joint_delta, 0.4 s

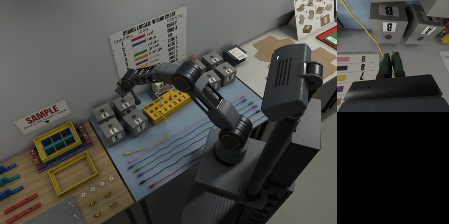R joints 12 42 81 -7 28 12, 678 -136 203, 47 -15 -87, 31 95 0, 10. Torso joints 549. Base. Camera 79 667 1242, 24 -57 -78, -94 -34 -4

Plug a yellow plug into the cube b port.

R511578445484474516490 B500500500
